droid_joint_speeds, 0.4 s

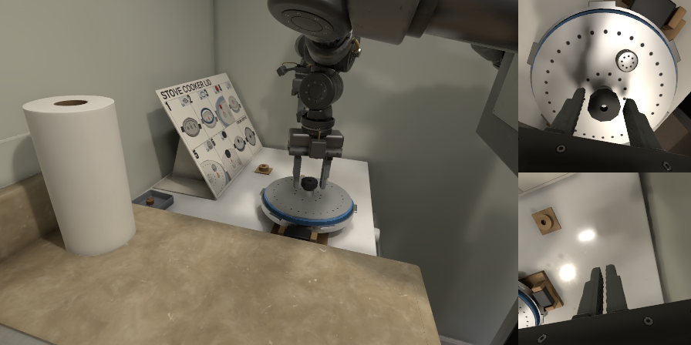R joints 120 -23 136 92 55 26 -156, 579 -257 161, 0 0 -100, 0 -100 0, 6. L joints 102 6 -109 103 -70 7 118, 469 48 91, 0 0 -100, -93 -37 0, 50. Torso joints 748. Base. Camera 360 645 391, 33 -84 -43, -92 -38 4

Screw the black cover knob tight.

[0.00, 0.00, 0.00, 0.00, 0.00, 0.00, 0.00, 0.93, 0.00, 0.00, 0.00, 0.00, 0.00, 0.00, 0.01, 0.91, 0.000, 0.000, 0.000, 0.000]
